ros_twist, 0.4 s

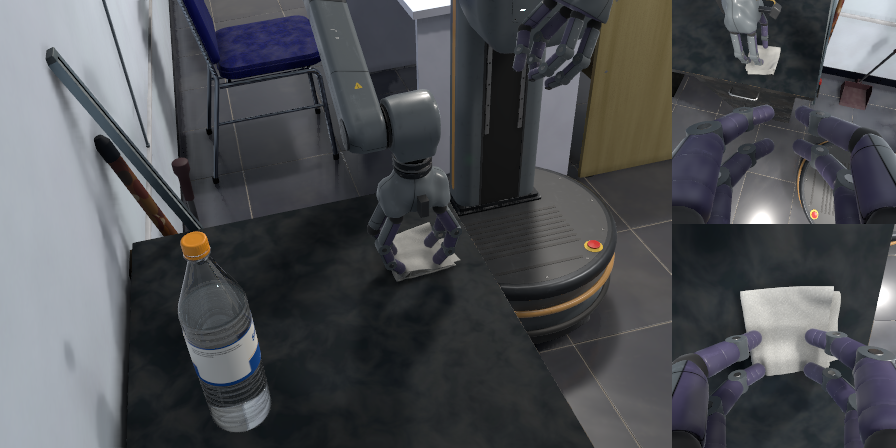R 600 -445 28, -5 1 -100, -3 100 1, 48, tips 22 -34 176, 22 33 176, -22 33 176, -22 -33 176. L 446 -173 240, 12 -57 -81, -98 -20 0, 23, tips 22 21 176, 22 -21 176, -22 -21 176, -22 21 176. Camera 1479 -692 817, -78 11 -62, 21 97 -10

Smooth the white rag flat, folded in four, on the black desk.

right_twist: {linear: {x: -0.001, y: 0.014, z: 0.001}, angular: {x: 0.00, y: 0.00, z: 0.00}}
right_gripper: {position: 0.048}
right_thumb: {thumb_x: 0.000, thumb_y: 0.000, thumb_z: 0.000}
right_index: {index_x: 0.000, index_y: 0.000, index_z: 0.000}
right_middle: {middle_x: 0.000, middle_y: 0.000, middle_z: 0.000}
right_ring: {ring_x: 0.000, ring_y: 0.000, ring_z: 0.000}
left_twist: {linear: {x: 0.000, y: 0.000, z: 0.000}, angular: {x: 0.00, y: 0.00, z: 0.00}}
left_gripper: {position: 0.023}
left_thumb: {thumb_x: 0.000, thumb_y: 0.000, thumb_z: 0.000}
left_index: {index_x: 0.000, index_y: 0.000, index_z: 0.000}
left_middle: {middle_x: 0.000, middle_y: 0.000, middle_z: 0.000}
left_ring: {ring_x: 0.000, ring_y: 0.000, ring_z: 0.000}
